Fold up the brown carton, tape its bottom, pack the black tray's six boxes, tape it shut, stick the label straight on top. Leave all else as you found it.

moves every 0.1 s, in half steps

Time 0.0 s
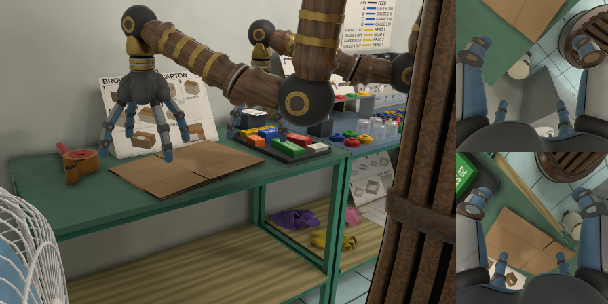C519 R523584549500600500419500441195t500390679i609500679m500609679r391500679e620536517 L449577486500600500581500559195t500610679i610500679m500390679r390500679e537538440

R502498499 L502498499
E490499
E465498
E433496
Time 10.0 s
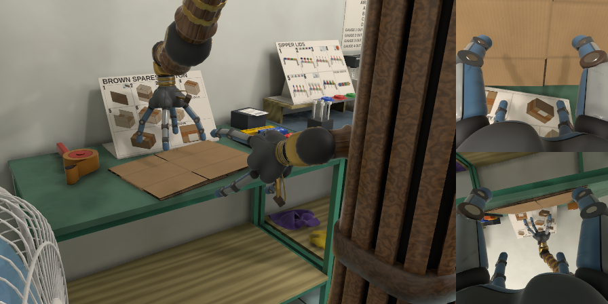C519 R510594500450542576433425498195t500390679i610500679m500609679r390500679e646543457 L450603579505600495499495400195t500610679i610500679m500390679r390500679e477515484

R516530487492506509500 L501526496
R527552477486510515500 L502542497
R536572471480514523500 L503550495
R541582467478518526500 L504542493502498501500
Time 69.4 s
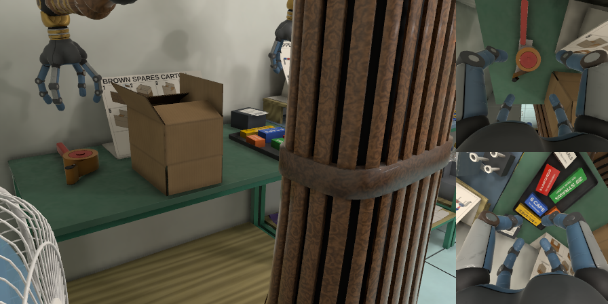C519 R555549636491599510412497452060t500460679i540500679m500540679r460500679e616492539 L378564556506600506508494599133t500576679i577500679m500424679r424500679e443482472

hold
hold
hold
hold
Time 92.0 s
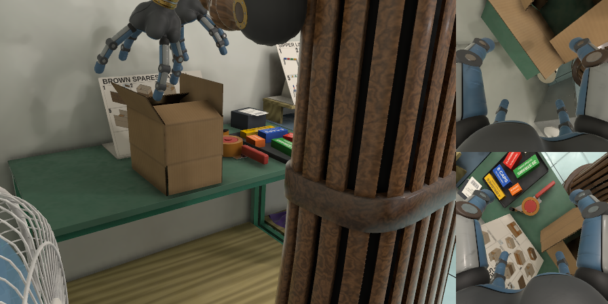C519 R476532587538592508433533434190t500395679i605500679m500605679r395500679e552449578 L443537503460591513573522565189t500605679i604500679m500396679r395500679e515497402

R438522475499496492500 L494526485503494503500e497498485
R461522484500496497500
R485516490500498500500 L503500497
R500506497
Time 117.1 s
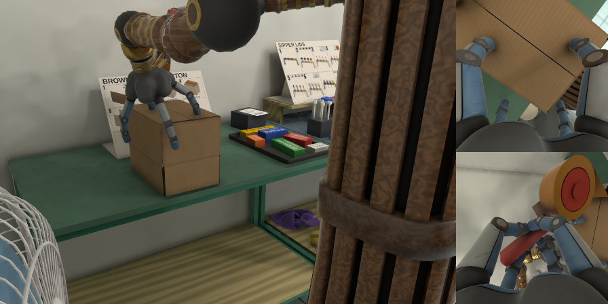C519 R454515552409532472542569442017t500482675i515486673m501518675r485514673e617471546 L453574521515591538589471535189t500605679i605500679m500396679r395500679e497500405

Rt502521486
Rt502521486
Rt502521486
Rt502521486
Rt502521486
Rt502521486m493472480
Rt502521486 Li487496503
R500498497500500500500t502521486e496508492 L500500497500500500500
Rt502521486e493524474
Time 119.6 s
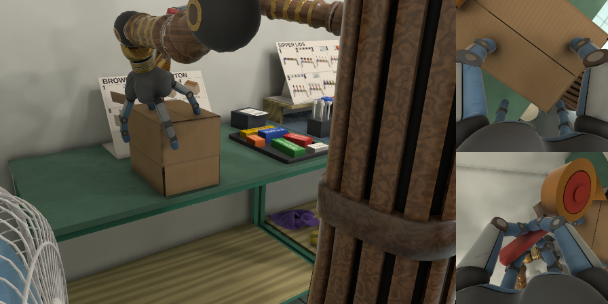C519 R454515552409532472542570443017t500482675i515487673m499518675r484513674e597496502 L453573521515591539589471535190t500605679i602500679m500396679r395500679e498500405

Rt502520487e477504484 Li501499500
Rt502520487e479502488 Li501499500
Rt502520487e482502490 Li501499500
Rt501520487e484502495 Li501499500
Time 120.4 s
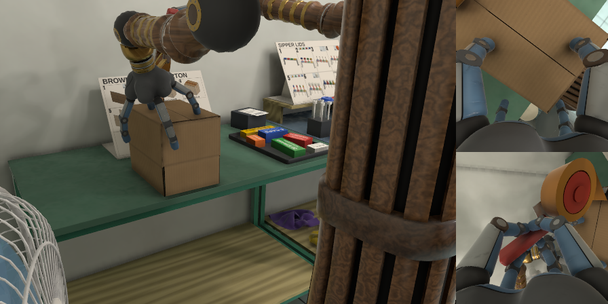C519 R454515552409532472542570443017t500482674i515487673m499518675r484513674e589498495 L453573521515591539589471535190t500605679i605500679m500396679r395500679e498500405

Rt501520487m496470477
Rt501520487 Li501499500
Rt501520487 Li501499499
Rt501520487 Lt500499500
Rt501520487m497470477
Rt501520487e493498505
Rt501520487 Li499500500
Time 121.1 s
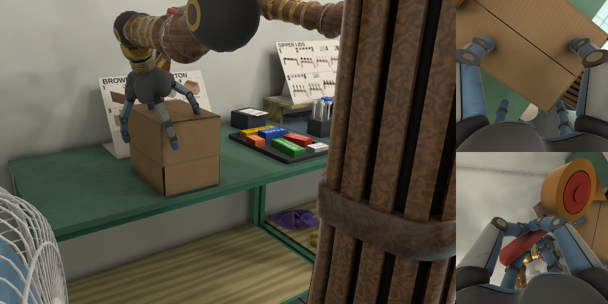C519 R454515552409532472542570443017t500482675i515487673m499518675r484513674e589498494 L453574521515591539589470535190t500605679i606500678m500396679r395500679e497500405

Rt501520487e490500502
Rt501520487 Lt500499500
Rt501520487 Li499500501
Re490498502
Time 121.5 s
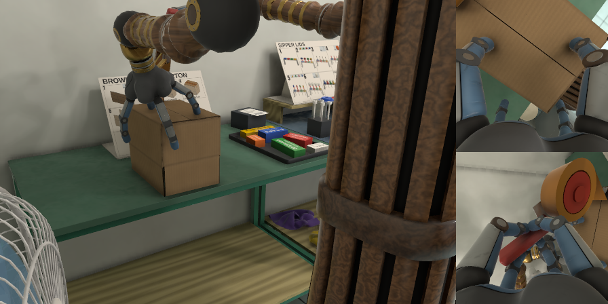C519 R454515552409532472542570443017t500482675i515487673m499518675r484513674e588498493 L453573521515591538589471535190t500605679i606500678m500396679r395500679e497500405

hold
Li498500501
Re490500502
hold
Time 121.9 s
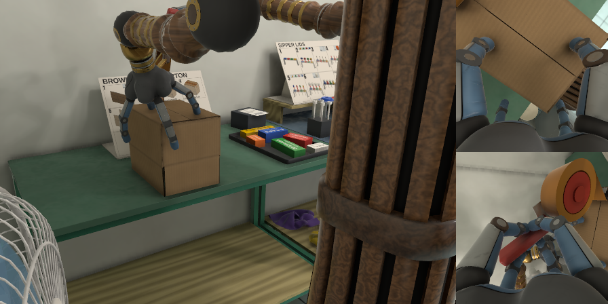C519 R455515552409532472542570443017t500482675i515487673m499518675r484513674e586498492 L453573521515591538589471535190t500605679i605500679m500396679r395500679e497500405

hold
Re489498501
hold
R502502491 L498498496495502496500i498500501
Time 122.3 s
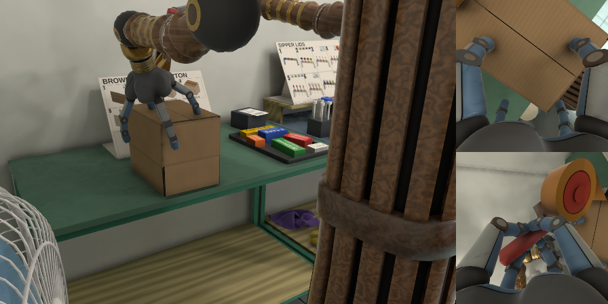C519 R454515552409532472542570443017t500482675i515487673m499518675r484513674e585498491 L453573521515591538589471535190t500605679i605500679m500396679r395500679e498500405

R507500488 L497496495490506490500
R512500479 L487496494487516484500i497499501
R517500470497500497500 L475498493485526480500i496498501
R519502464 L464502494485538483500t500501500
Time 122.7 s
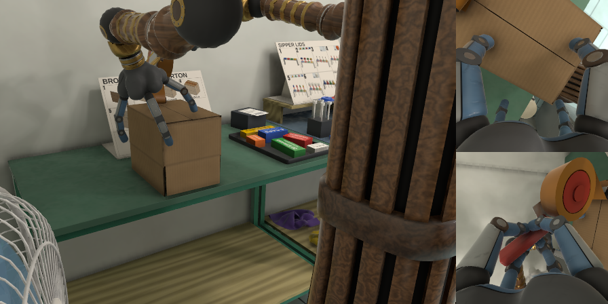C519 R458515547409532472542570443017t500482675i515487673m499518675r484513674e587499486 L450572519527591531590464526189t500604679i608504678m500396679r395500679e489498412

R520502462494498498500 L455506495490548490500i494495502
R522502464 L453508495492552494500i493494502
R521502465 L454510496494552498500i492493503
R521502465 L461514497499544504500i491492503
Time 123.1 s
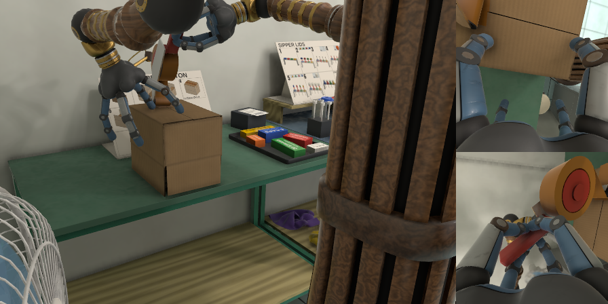C519 R462515541410532472543570443017t500482675i515486673m499518675r484513674e590500478 L442572518539590519592461495190t500605679i609504677m500396679r395500679e474494423

R522502464t501520487m498470477 L471518497505536509500i490491503
R523500462 L484520497510522510500i489491504
R523500462 L494518498508510509500i487492504
R523500465 L500514497501504508500i486494504
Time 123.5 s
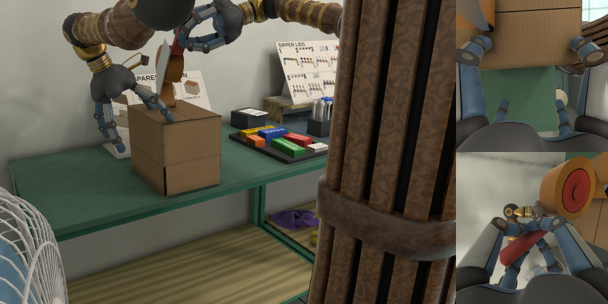C519 R467515532409532472542570443017t500482675i515486673m499518675r484513674e594500468 L435574519538590521590469470191t500607678i608499678m500396679r395500679e472493423

R522500466 Lt500498501i487495504
R519500467495500496500 Lt500497501i487496504
R519500467 L504514495496498505500
R521500465 Lt500496501i486497504
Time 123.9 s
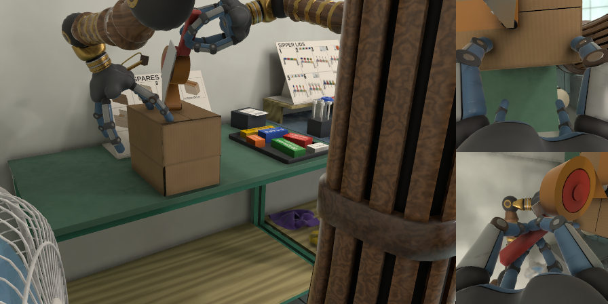C519 R472515525410532472543570443017t500482675i515486673m499518675r484513674e597499460 L435574519538590521590469469192t500607678i607499678m500396679r395500679e472493423

R521500465
R521500465 Lt500495502i485497504
R521500465
R521500465 Li484498504
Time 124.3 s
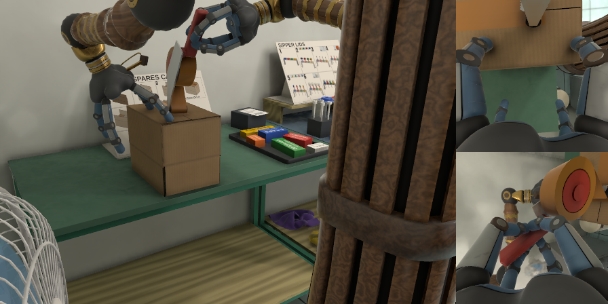C519 R477515517410532472543570443017t500482675i515487673m499518675r484513674e600498452 L435574519538590521590469469191t500607678i607499678m500396679r395500679e472493423

R521500465e523494478 Lt500494502
R521500465e526494480 Li483498504
R522500464e522492476
R522500464e523490478 Lt500493501i482498504
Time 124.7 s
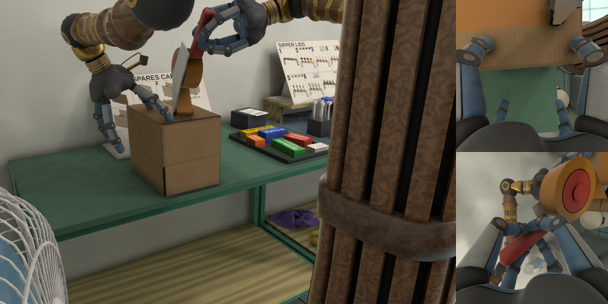C519 R482515509410532472543570443017t500482675i515487673m499518675r484513674e606496444 L435574519538590521590469469191t500607679i607499678m500396679r395500679e472493423

R521500465e523490478
R523506462506498502500e525488469 Li482499504
R524514458519496508500e538482464 Lt500493502
R527518455531494515500e544476459 Li481500505
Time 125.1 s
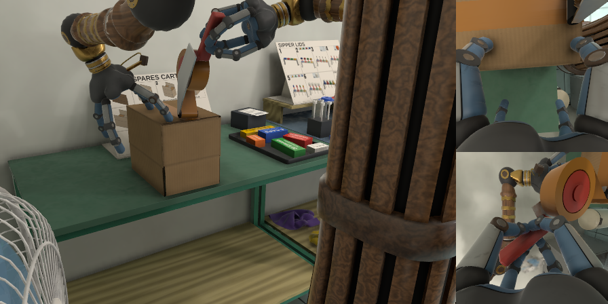C519 R487516502409532473542574447017t500482675i515487673m499518675r484513674e613492436 L435574519538590522590469469191t500606678i607499678m500396679r395500679e472493423

R529524452540494517500e545472451 Lt500492503
R528528453546494520500 Li481500505
R525532453548494521500 Lt500491503i480500505
R523536457548496521500t501520487m502470477
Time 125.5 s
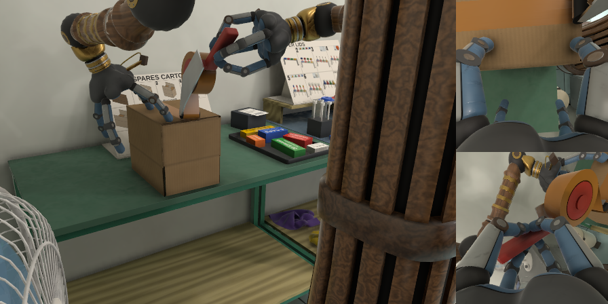C519 R493523491406526479530593481017t500482675i515490673m495519675r482511675e623485426 L435574519538590522590469469190t500606678i606499678m500396679r395500679e472493423

R521542458546496520500
R522544461546496520500
R522542461548498521500i482525488m507469477 Lt500491503i480500505
R520544462548498521500
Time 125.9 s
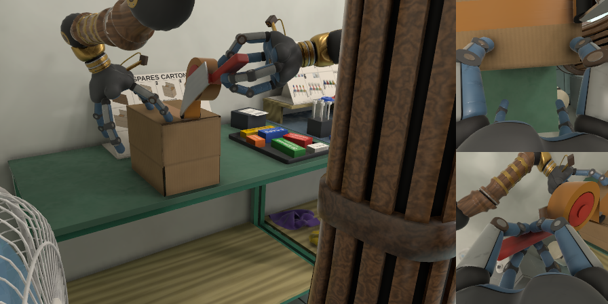C519 R498532482403518485515597518017t500482675i514492673m492519675r479509676e627480419 L435574519538590522590469469190t500606679i606500679m500396679r395500679e472493423

R519546464549498519500e517494501 Li480500505
R514550467549498519500i483523488m512470477e511502512
R511554470550498521500e488508505 Lt500490503
R512556473550500521500t499520487m516470478r528476483e480512509
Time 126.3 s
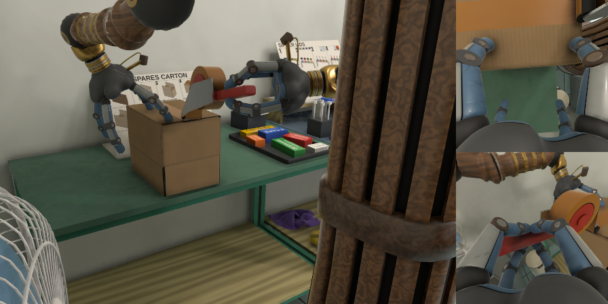C519 R501544475401508488500585553017t500482675i513495673m488519675r477507676e628480419 L435574519538590522590469469190t500605679i605500679m500396679r395500679e472493423

R510554472548500521500e484516520 Lt500490502
R509548474543498517500t499520487i485520489m520470478e484518520
R509540479535500513500t498520487m522470478r530477482e479516514 Li480500504
R511532480530500511500t498520487m523470478r530477481e486512517
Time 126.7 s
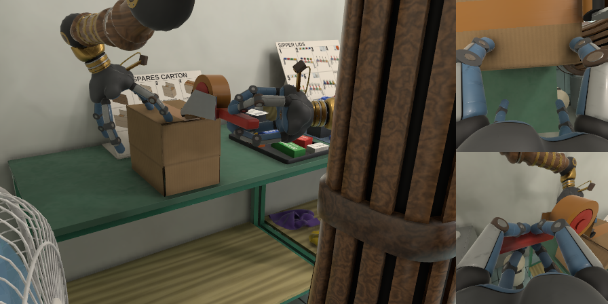C519 R503555470401498490491564576017t500482675i513496673m486519674r476506677e624484423 L435574519538590522590469469190t500605679i605500679m500396679r395500679e472493423

R510528482525500510500t498520487m524470478e489512520
R508530484524500509500t498520487m525470478r531477481e483514517
R507530485524500509500t497520487e485516521 Lt500490503
R505530491521500509500t497520487m526471478e486518527
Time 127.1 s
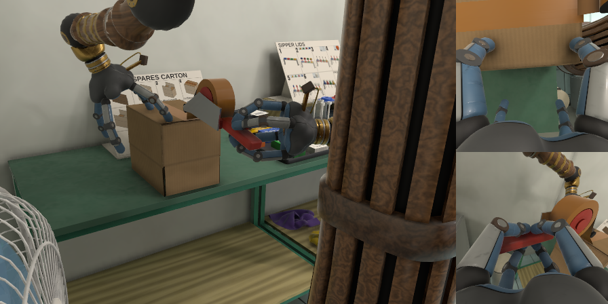C519 R505562466401493489487549586017t500482675i513496673m486519674r476506677e621486427 L435574519538590522590469469190t500605679i604500679m500396679r395500679e472493423

R502532494519500508500t497520487m527471478r531477480e480518528
R501526498516500505500t497519487 Li481500505
R503516497510500503500t497519487m528471479r532477480
R503508497506500502500t496519487 L505514497494500508500t500489503
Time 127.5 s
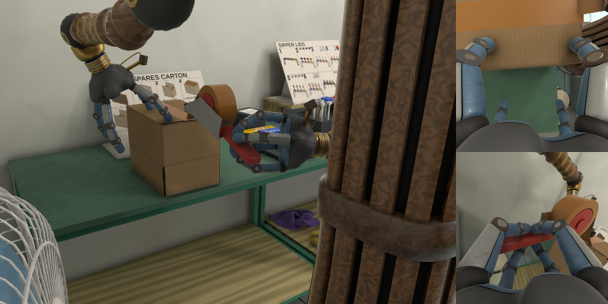C519 R505567466401490489486540591017t500482675i513496673m486519674r476506677e617489431 L435574519538590522590469469190t500605679i604500679m500396679r395500679e472493423

Rt496519487m528472479r532477479
Rt496519487 Li482500504
Rt496519488
R500498500503500503500t496519488m528472480
